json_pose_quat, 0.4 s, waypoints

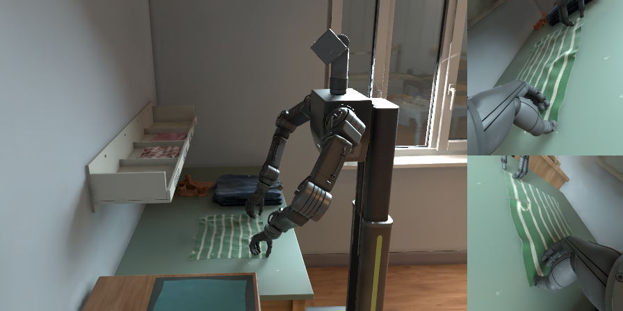R 348 -204 13, 0 0 -100, 76 65 0, 28, tips 13 19 105, 18 60 105, 3 59 105, -11 60 102, -23 62 92. L 340 128 14, 0 0 -100, -76 65 0, 27, tips 12 -19 105, 17 -59 105, 4 -59 105, -10 -60 102, -23 -61 92. Base. Camera 425 1528 867, 1 -95 -31, -100 -1 -2
{"right": {"position": [0.348, -0.204, 0.013], "rotation": [0.000, -0.419, -0.908, 0.002], "gripper": 0.028, "thumb": [0.013, 0.019, 0.105], "index": [0.018, 0.060, 0.105], "middle": [0.003, 0.059, 0.105], "ring": [-0.011, 0.060, 0.102], "little": [-0.023, 0.062, 0.092]}, "left": {"position": [0.340, 0.128, 0.014], "rotation": [0.001, -0.421, 0.907, -0.001], "gripper": 0.027, "thumb": [0.012, -0.019, 0.105], "index": [0.017, -0.059, 0.105], "middle": [0.004, -0.059, 0.105], "ring": [-0.010, -0.060, 0.102], "little": [-0.023, -0.061, 0.092]}, "base": [0.000, 0.000, 0.000]}

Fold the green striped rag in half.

{"right": {"position": [0.348, -0.204, 0.009], "thumb": [0.013, 0.019, 0.104], "index": [0.018, 0.059, 0.105]}, "left": {"position": [0.340, 0.128, 0.009], "rotation": [0.001, -0.427, 0.904, 0.003], "gripper": 0.028, "thumb": [0.013, -0.018, 0.105], "ring": [-0.010, -0.059, 0.102], "little": [-0.024, -0.061, 0.092]}}
